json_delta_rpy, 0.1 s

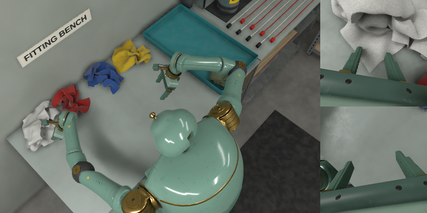R 461 -210 972, 24 34 -91, 82 -57 0, 90. L 748 260 779, 42 32 -85, 60 -80 0, 48. Base. Camera -127 427 2330, 34 -36 -87, -73 -69 1

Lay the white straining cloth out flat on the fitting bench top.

{"right": {"grip": 0.82}, "left": {"position": {"x": 0.1, "y": 0.0, "z": -1.0}}}
